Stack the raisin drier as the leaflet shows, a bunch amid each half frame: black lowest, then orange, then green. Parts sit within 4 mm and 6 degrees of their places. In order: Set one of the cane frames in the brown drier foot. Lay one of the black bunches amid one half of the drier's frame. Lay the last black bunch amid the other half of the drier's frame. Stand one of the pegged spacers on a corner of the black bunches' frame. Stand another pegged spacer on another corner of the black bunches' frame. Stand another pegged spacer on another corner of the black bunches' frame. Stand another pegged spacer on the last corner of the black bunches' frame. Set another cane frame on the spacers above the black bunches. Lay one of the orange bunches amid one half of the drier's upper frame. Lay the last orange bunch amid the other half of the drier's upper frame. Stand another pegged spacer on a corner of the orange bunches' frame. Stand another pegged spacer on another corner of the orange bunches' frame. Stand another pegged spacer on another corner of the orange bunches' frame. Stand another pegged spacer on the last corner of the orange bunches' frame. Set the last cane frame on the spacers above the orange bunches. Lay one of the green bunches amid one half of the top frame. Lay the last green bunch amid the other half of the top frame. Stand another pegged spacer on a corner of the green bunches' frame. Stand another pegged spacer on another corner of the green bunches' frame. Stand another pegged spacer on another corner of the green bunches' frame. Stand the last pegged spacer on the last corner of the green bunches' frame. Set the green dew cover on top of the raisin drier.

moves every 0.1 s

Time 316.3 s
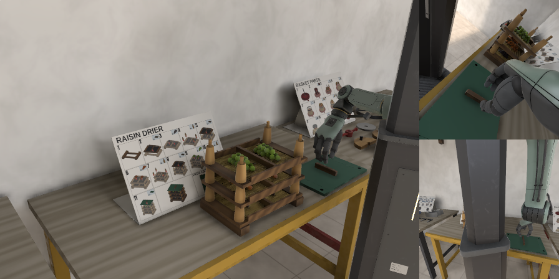C524 R623676600499600500423500436039t519527648i531584650m508585650r487548580e667599545

hold
hold
hold
R500508500t500503500i499496500m500496500
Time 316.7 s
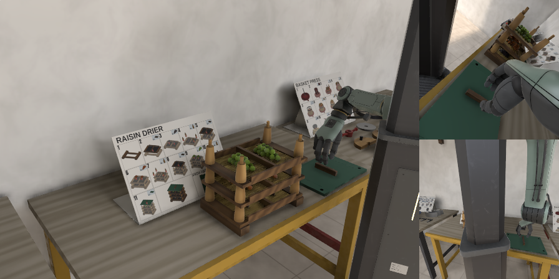C524 R623677600500600501423500436039t519527648i531584650m508585650r487548580e667599545

R500515500t500505500i499495500m500495500
R500518500i500496500
R500517501t500501500i500499500
R500514500t500504499i500497499m500497499r500500499
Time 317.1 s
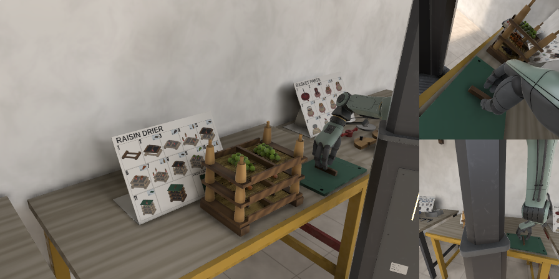C524 R623684600500600501423500436029t519531648i531580650m508580650r487548580e666599548

R500510500t500501500i500499500m501500500r500500501
R500506500t500502500i500498500m500498499r500500499
R500503500t501506499i500497500m500497499r500501497
Rt500500501i500501500m500501500r500501500
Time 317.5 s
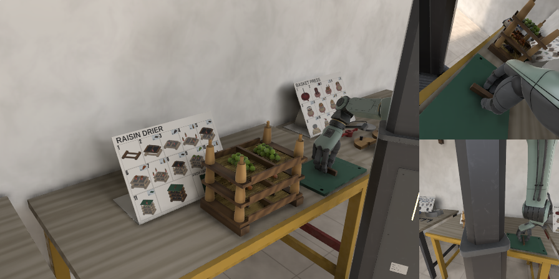C524 R623687600500600501423500436024t520535648i531577650m508578649r487549578e666599549

Rt500498501r500500502
hold
hold
Rt500504500i500497500m500497500
